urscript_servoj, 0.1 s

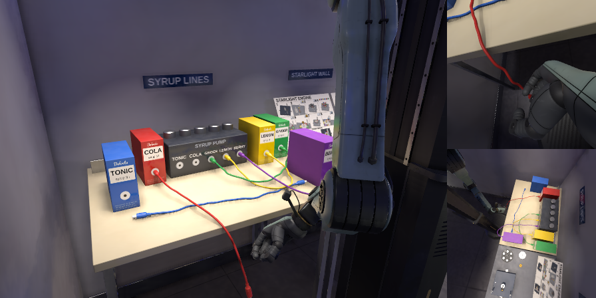R joints 115 -32 99 40 -81 -17, 220 -106 781, 69 46 -56, 13 -84 -53, 19, tips 23 30 129, 23 83 130, 8 52 90, -13 49 79. Torso joints 780. Base. Camera 454 521 1364, -19 -92 -33, -98 21 -1
servoj([2.0099, -0.5586, 1.7291, 0.6901, -1.4075, -0.2943])
rq_move(213)
set_thumb([0.023, 0.030, 0.129])
set_index([0.023, 0.083, 0.130])
set_middle([0.008, 0.052, 0.090])
set_ring([-0.013, 0.049, 0.079])
set_torso([0.780])
set_base([0.000, 0.000, 0.0000])

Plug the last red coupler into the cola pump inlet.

servoj([2.0754, -0.4565, 1.5196, 0.7243, -1.4101, -0.5058])
set_thumb([0.022, 0.029, 0.128])
set_middle([0.008, 0.052, 0.089])
set_base([0.000, 0.000, 0.0002])
